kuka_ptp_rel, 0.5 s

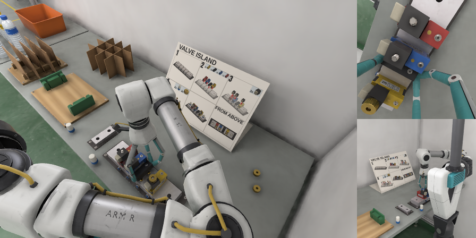R joints 83 64 -76 131 -95 103 -114, 349 -239 55, 0 -13 -99, 100 0 0, 48, tips 0 -80 200, 5 3 198, -5 3 198. Torso joints 305. Base. Camera 134 -532 696, 51 42 -75, 65 -76 2

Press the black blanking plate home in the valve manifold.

PTP_REL {A1 -1.48, A2 6.37, A3 2.08, A4 -0.82, A5 3.54, A6 -5.85, A7 -6.79}
GRIP(33.4)
